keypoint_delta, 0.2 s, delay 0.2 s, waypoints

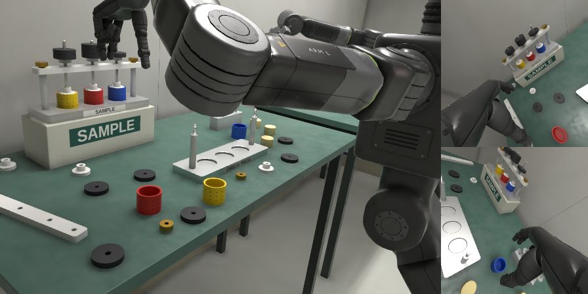R 119 206 1217, 0 100 -1, -100 0 9, 80, tips 15 -1 125, 24 94 126, 6 94 125, -10 40 66, -21 39 60. L -179 100 732, 0 100 0, 79 0 -62, 96, tips 15 12 123, 23 -106 124, 6 -106 125, -10 -40 66, -22 -39 60. Base. Camera 1272, 3 35 94, 100 -9 0

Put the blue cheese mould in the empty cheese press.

R490580539505500503495500501t500500500i500500500r500500500l500500499 L500500499t500500500i500500500m500500500r500500500l500501500 B500500501
